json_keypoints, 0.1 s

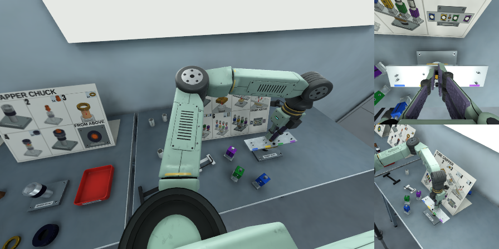R 485 -454 96, 0 0 -100, 0 -100 0, 6. Base. Head -12 48. Camera 233 -16 545, 65 -14 -74, -21 -98 0
{"arm": {"points": [485.2, -454.3, 215.8, 485.3, -441.2, 95.8, 485.2, -467.1, 95.8]}, "base": [0.0, 0.0, 0.000], "head": [-0.211, 0.837]}

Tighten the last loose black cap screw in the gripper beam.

{"arm": {"points": [485.9, -454.6, 214.8, 491.4, -442.4, 94.8, 480.6, -466.4, 94.8]}, "base": [0.0, -0.1, 0.000], "head": [-0.212, 0.836]}
